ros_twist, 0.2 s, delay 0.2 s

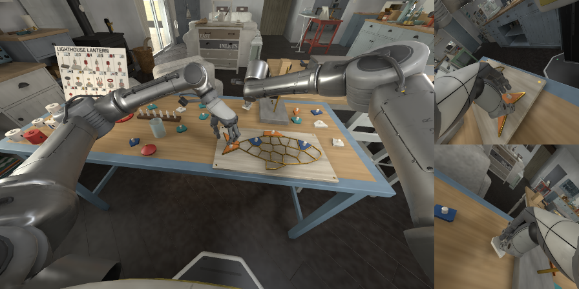R 854 -64 43, 8 -1 -100, 99 -12 8, 2, tips 17 39 134, 26 57 136, 7 59 135, -11 46 60. L 545 36 59, -1 -5 -100, 44 90 -5, 35, tips 14 -25 134, 26 -76 135, 7 -76 135, -11 -45 68. Base. Head 7 45. Camera 138 10 442, 69 9 -72, 13 -99 0

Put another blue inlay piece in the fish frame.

right_twist: {linear: {x: -0.250, y: -0.116, z: 0.041}, angular: {x: -0.05, y: -0.07, z: -0.71}}
right_gripper: {position: 0.000}
right_thumb: {thumb_x: 0.000, thumb_y: 0.000, thumb_z: 0.000}
right_index: {index_x: 0.000, index_y: 0.000, index_z: 0.000}
right_middle: {middle_x: 0.000, middle_y: 0.000, middle_z: 0.000}
right_ring: {ring_x: 0.000, ring_y: 0.000, ring_z: 0.000}
left_twist: {linear: {x: -0.022, y: 0.261, z: 0.023}, angular: {x: 0.03, y: 0.03, z: 0.46}}
left_gripper: {position: 0.036}
left_thumb: {thumb_x: 0.000, thumb_y: 0.000, thumb_z: 0.000}
left_index: {index_x: 0.000, index_y: 0.000, index_z: 0.000}
left_middle: {middle_x: 0.000, middle_y: 0.000, middle_z: 0.000}
left_ring: {ring_x: 0.000, ring_y: 0.000, ring_z: 0.000}
cmd_vel: {linear: {x: 0.000, y: 0.000}, angular: {z: 0.00}}
head: {pan: 0.00, tilt: 0.00}
